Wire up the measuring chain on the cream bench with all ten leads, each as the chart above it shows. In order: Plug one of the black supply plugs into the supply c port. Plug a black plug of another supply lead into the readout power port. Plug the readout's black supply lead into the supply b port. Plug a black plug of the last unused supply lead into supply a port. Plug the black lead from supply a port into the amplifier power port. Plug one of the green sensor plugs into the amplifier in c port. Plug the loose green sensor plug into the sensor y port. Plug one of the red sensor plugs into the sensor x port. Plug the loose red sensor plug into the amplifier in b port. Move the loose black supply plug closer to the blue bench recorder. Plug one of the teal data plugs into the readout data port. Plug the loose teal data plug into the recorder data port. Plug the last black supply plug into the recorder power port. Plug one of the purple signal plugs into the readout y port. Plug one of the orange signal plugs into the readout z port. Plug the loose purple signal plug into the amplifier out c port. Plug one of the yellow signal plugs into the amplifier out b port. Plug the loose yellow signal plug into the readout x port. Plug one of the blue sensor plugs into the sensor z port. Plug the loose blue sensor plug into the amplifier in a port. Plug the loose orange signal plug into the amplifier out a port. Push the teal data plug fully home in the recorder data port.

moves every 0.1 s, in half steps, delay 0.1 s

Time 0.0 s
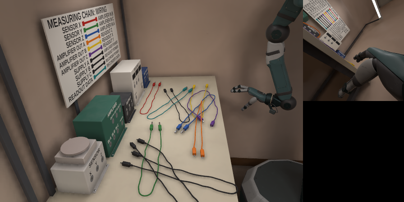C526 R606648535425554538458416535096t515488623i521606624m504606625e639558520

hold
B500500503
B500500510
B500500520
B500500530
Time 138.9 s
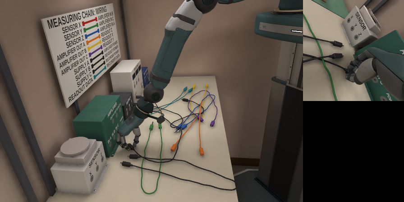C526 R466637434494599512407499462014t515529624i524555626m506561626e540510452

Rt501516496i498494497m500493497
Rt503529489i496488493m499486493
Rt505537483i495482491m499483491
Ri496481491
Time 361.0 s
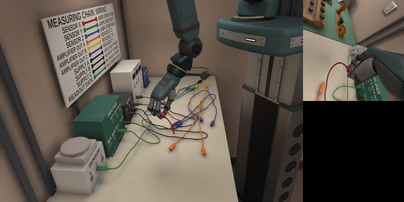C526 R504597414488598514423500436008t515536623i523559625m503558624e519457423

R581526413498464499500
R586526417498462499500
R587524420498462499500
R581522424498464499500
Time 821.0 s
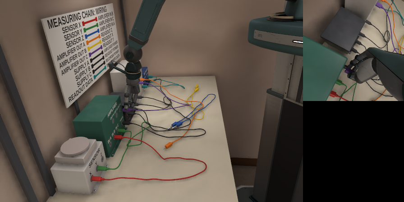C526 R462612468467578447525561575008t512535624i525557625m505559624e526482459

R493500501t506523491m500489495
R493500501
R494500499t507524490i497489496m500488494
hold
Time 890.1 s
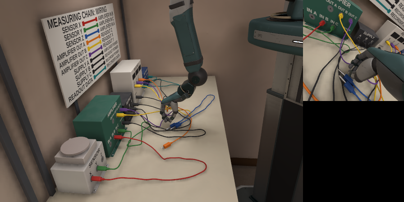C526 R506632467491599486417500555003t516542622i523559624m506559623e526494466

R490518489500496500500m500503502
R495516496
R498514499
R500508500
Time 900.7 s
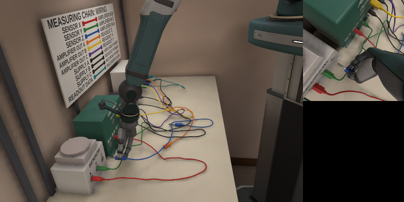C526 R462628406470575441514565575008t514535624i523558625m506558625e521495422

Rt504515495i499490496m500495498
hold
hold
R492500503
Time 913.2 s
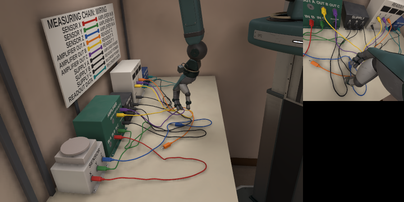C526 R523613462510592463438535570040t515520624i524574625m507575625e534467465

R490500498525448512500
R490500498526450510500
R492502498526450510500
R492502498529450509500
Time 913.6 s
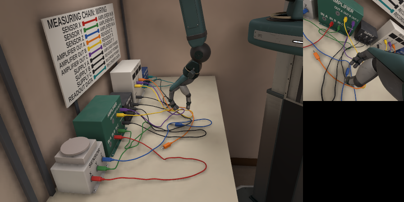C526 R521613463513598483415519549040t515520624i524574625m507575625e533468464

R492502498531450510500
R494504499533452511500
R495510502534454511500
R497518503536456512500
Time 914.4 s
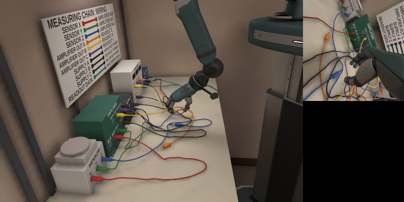C526 R518620466486589543402493481040t515520624i524574625m507575625e525490462

R501538507543468516500
R501536507544472514500
R502530505539478511500
R501522503529484509500
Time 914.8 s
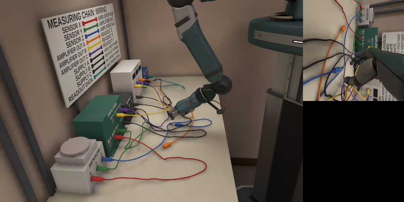C526 R518627468466570563409494458040t515520624i524574625m507575625e524510461

R501512503515492505500
hold
R500500500
R500500500500500500500
R500502500i500499500m500499500
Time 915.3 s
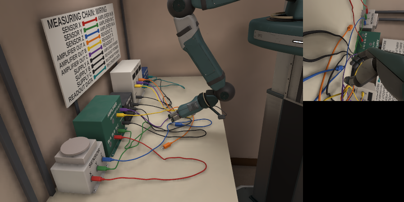C526 R517629469462564566411495455040t515520624i524574625m507575625e524514461

R500510500
R499518497499500502500
R499526497
R499530497499500502500
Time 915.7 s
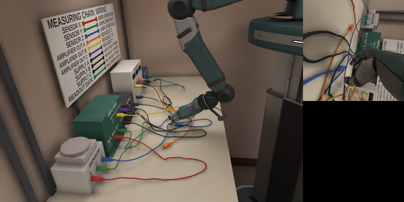C526 R517631469462564566411494454039t515519624i524573625m507574625e525518461

R502528496
R501522498499500502500
R501512498
R501504498
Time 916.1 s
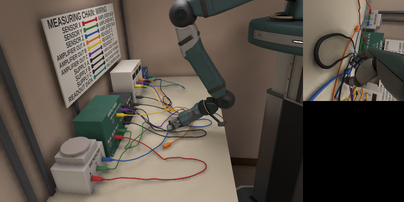C526 R517637468461564566411493455039t515519624i524573625m507574625e526523460

hold
Rt500505500i500496500m500495500
hold
Rt500505500i500496500m500495500
Rt500504500i500496500m500495500
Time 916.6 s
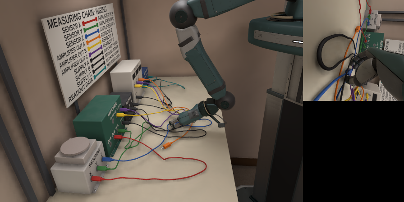C526 R517637468461564566411492455032t515524624i523571625m507569625e526523460

Rt500504500i500496500m500495500
Rt500504500i500495500m500495500
Rt500504500i501495500m500494500
Rt500504500i501495500m500494500
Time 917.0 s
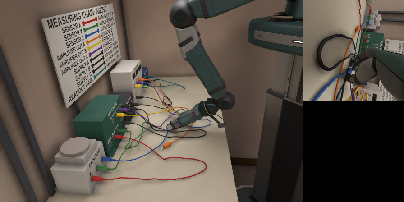C526 R517637468461564566411492455022t516528624i523567625m507563626e526523460

Rt500504500i500494500m500494500
Rt500504500i500494500
Rt500505500i500493500
Rt500501500i500497500
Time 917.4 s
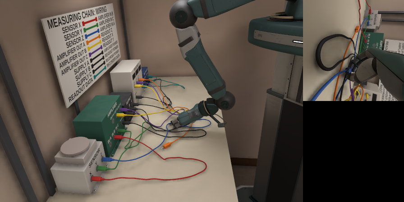C526 R517637468460564566411492454013t515532625i523563626m507557626e525522460

Rt500506498i500495498m499496498
Rt501514495i499490496m499491496
Rt502519494i499488496m499490496
Ri499490497
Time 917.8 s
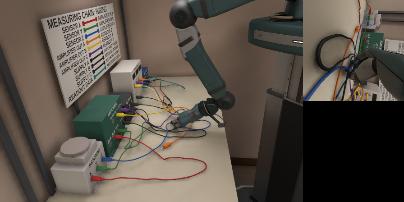C526 R517637468460564566411492454003t515538623i523560625m506551623e525523460

Rt502514495
Rt502514495i498489497
Rm500496498
R499504502m500495498
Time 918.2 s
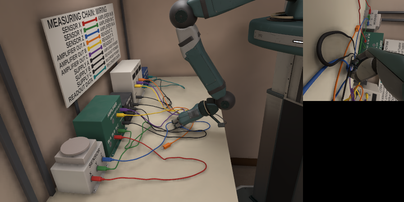C526 R517637468461564566411492455001t514539623i524560626m506550623e525522460

R497504507495504497500
R494504513488510497500t502513495m500496498
R492504518485512495500t502511497i499490497m500497499
R491504520483514494500t502510497i499491497m500498499
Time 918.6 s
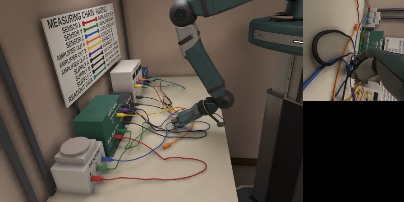C526 R517637469464568564409491459001t515538623i524560626m506549623e525519462

R491504520485514495500t501509497
R492504518486512496500t501508498i499492498m500499500
R494506513492508498500t501507498i499494498m500500501
R497506507496504498500t501506498m500501500
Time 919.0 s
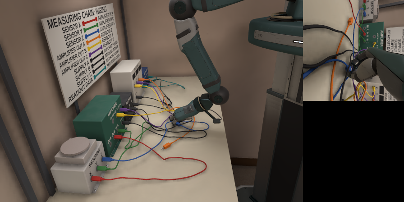C526 R515637472471576559406489468002t514537624i525559626m506548624e526515464

Rt501505499i499495499m500501501
Rt501504499i499496499m500502501
R500500500500500500500t501505499i499495499
hold
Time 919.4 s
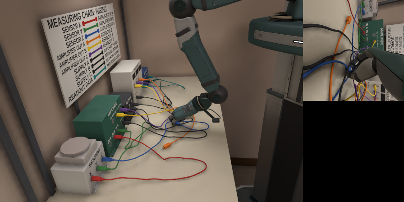C526 R515637472472576558405489469003t514535624i524559626m506549624e525515464

hold
R499502502
hold
R500500500
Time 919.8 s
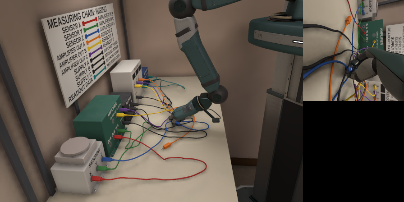C526 R515636472472576558406489469003t514535625i525559626m506549624e525515464

hold
hold
hold
hold
Rt501502499i499498499m500504501
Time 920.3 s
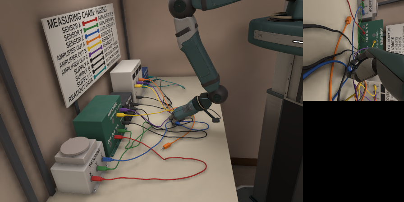C526 R515636472472576558406489469003t514536625i525559626m506550624e525515464

Rt501497499i499503499m501511501
Rt501493500i500506500m500514501
Rt501493500i500506499m500512500
Ri500505500
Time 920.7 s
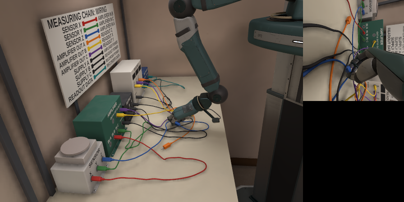C526 R515636472472576558406489469013t515533624i524562625m506559625e525515464

Ri500502500m500503500
hold
R500500500496502498500t500494500i500505500m500506500
R498502499483510490500t500493500i500506500m500506500
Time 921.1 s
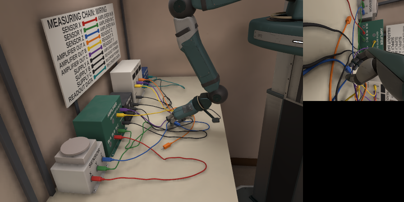C526 R515637472472577558405489469023t515528624i524566625m506566625e525514464

R497502497469518481500m500505500
R496500494462524478500
R498498490464524479500i500502500
R500498491478516485500
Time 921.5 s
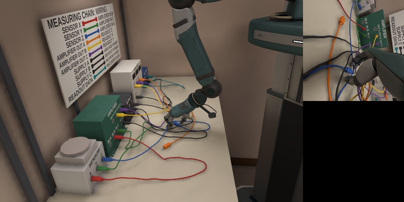C526 R515637471487589544402495483035t515522624i523571625m506572625e525506465

hold
Ri501502500
hold
Ri500501500
R498502499t501509499i500496500m500496499
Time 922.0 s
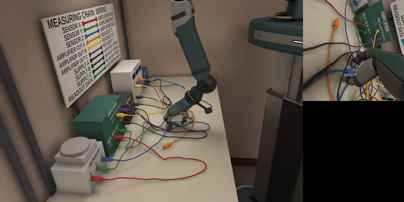C526 R516637469496593536401499490036t515521624i524572625m506572625e525501465

R498504499499500497500t502520495i499491498m500491497
Rt503529491i499486497m500486496
R500504500t503531487i498483495m499484494
Rt501514495i499492498m499490497
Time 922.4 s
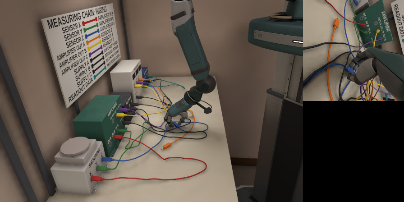C526 R515637469497593535401500490009t517540620i523563623m506564623e525501464

Rt500514495i499490497m500489496
R500502500t501517493i499488497m500488496
R500504500t501522490i499487496m500487495
hold
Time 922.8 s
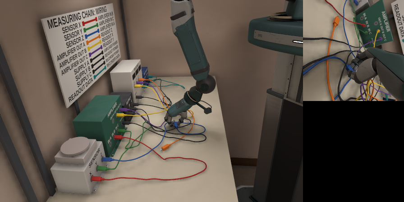C526 R515637469496593535401500490008t517539621i523562624m506562623e525501464

R500504500t501526488i498484495m499485494
Rm499484494
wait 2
Rt502527486
hold
R502504492500498500500
R504502482500494500500
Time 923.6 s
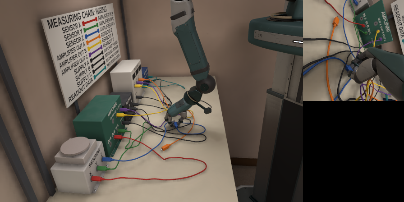C526 R515637469496593535401500489008t517538622i523561624m506561624e525501464

R505498471501492498500
R504494467501490498500t501527487i498484494
R504486467500490500500t500524489i499485494m499487494
R504478469500492500500i498483493
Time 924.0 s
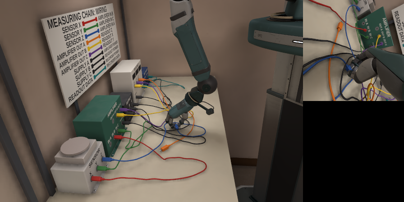C526 R516636463494593536401500483006t517540621i523562625m506560624e523500459

R502466477500494500500t500517493i498486494m500490495
R501458483500496500500t502519493i498487496m500489496
R501460489
R501470494500498500500
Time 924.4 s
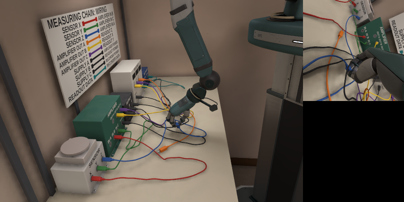C526 R516628458493593535402500479007t516540622i523562625m506560625e523492455

R499484497t502520491i498485495m500488494
R498494499
hold
hold
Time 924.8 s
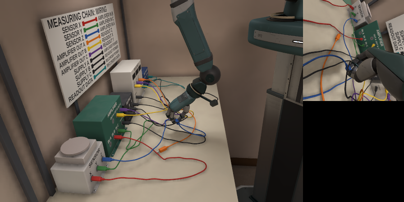C526 R516625458492593535402500478006t517540622i523562626m507560625e523490455

hold
R500506509500504500500
R502514521500506500500
R503522528500508500500
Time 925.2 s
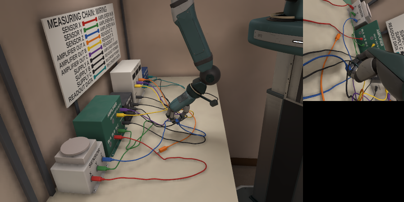C526 R516626459493593535402500480006t517540622i523562626m507560625e523491457

R501524531500510500500
R500526529500508500500
R501526522500506500500
R500524513500504500500
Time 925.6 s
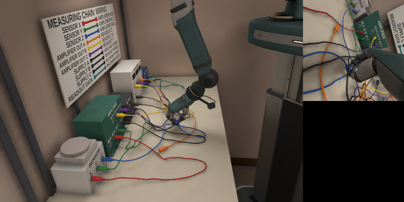C526 R516632465495593535401500486006t517540622i523562626m507560625e524497462

R502522505
R501518503
R500514500
R500510500
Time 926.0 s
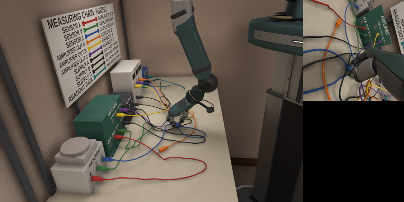C526 R517636467495593536401500487006t517540622i523562626m507560624e524500463

Rt502524489i498484494m498486494
Rt502528486i497482493m498485493
Rt503531484i497480492m499483492
hold
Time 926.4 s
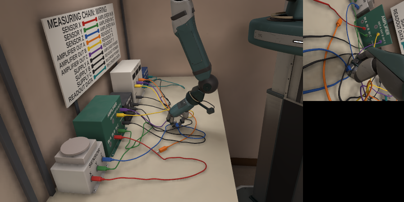C526 R516636466495593536401500487006t517540622i523562626m505559624e524501463

R500500500500500500500
hold
hold
hold
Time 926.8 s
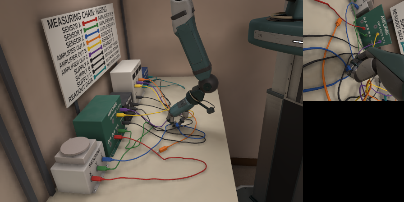C526 R517636467495593536401499487006t517540622i525562626m508560625e524501463

R500500500500500500500
hold
hold
hold
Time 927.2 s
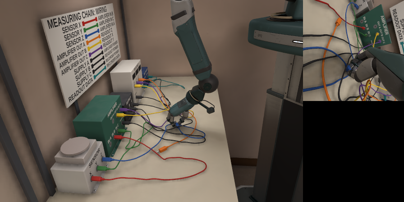C526 R517635467495593536401499487006t517540622i525562626m508560625e524500463

R500500500
hold
hold
hold
hold
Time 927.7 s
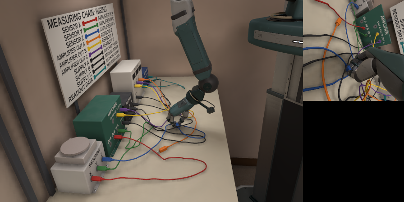C526 R517635467495593536401499487006t517540622i525562626m509560625e524500463

R498502499t502517492i497489496m498490495
R499506497498500499500t500502500i500499500m500499500
R500508496t500498500i500502500m500502500
Rt500496500i500504500m501505500
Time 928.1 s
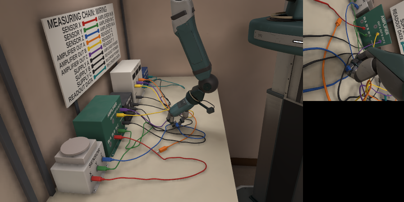C526 R517636467495593536401499487009t517538623i525563626m508560625e524501463

hold
hold
R501502498
R501502494500498500500
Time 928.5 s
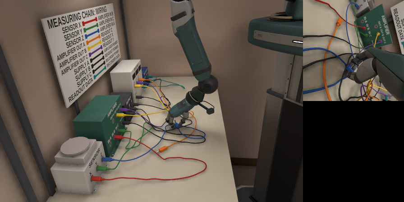C526 R516636466495593536401500487015t517536623i525566626m509565625e524501463

R502502492
hold
R501502498
Ri501500499
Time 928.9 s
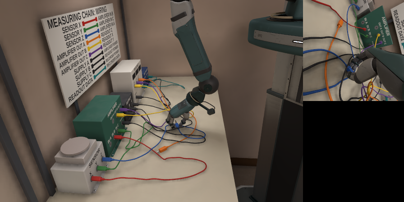C526 R517637465495593535401499486015t517535623i524566626m509565625e524502462

hold
hold
R500500500501500498500t499494502i499498500m497499500
R498502499495506497500t499498501i499499500m497498500
R494504499481522498500t499504499i498497500m498496499
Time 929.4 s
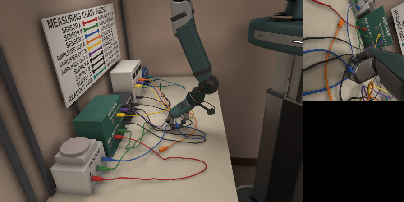C526 R517637465496594534401500488017t516532624i524564625m507564625e524501462

R493506501478526496500t500512496i499495499m499493498
R497504501488514497500t502521492i499491497m500490495
R500504500496504498500t504529486i498488495m499486493
Rt504531485i498486495m499485493
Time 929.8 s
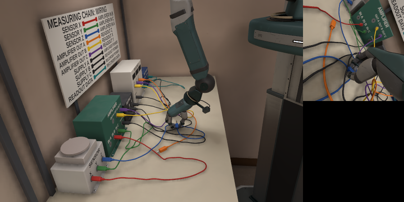C526 R516637465501597524400501500009t516537622i523560624m506561623e524499462

hold
hold
hold
hold
R499490502505494503500
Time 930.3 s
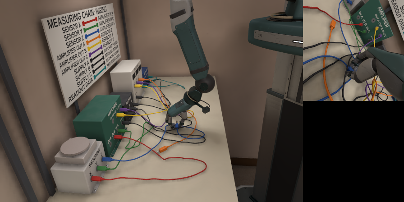C526 R516637465501597524400501500008t516537623i523560624m506560623e524499462

R499476502512488503500
R495462502518480504500t502528486m500487494
R489452499522474504500t501521491i499490497m500491497
R485446495527468504500t500520491i499491497
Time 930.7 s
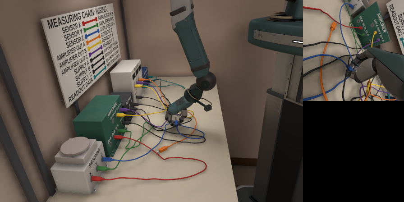C526 R515631465495594533401499489008t516537623i523561624m506560624e524494461

R480446491531462504500
R476448485533458500500
R471452478532458497500
R465458471530458496500
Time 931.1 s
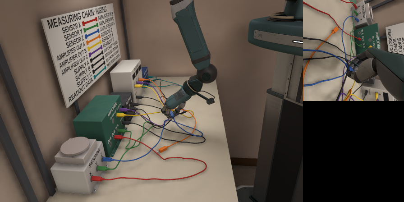C526 R509619463482584551408504460009t516537623i523561624m506561624e524484455

R462464463529458496500t501523490i499488496m500488495
R460468457525460494500t502527487i498487495m499487494
R461474456520464494500t502530485i498485494m499485493
R466480460516470494500
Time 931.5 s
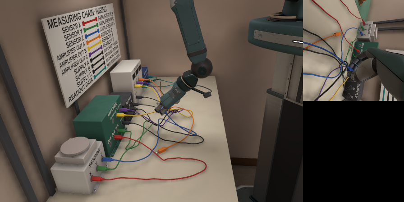C526 R500611456467573559425518436008t516537623i523561624m506560624e525476445

R475486469511478494500t502532484i498484494m499484493
R486492483505488498500t501526488i498487495m499487494
R494496493t501522491i498489497m500489496
hold
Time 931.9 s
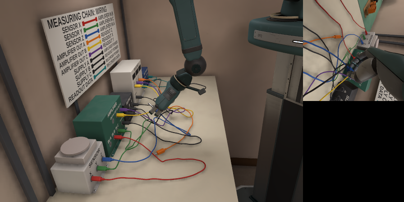C526 R496608450461570560435525428008t516537623i524560624m505560624e526474441

hold
hold
R488500488501494494500
R476502476502490486500
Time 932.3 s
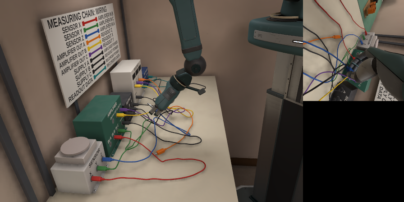C526 R495608450461570560435525428009t516536623i523560625m506560625e526473441

R466502464503486479500t501525489i498489496m499489495
R457502454505482476500t502529487i498487495m499487494
R452502447505478474500t503532484i498485494m499485493
R447504443505478474500t503533483i498484493m500484492
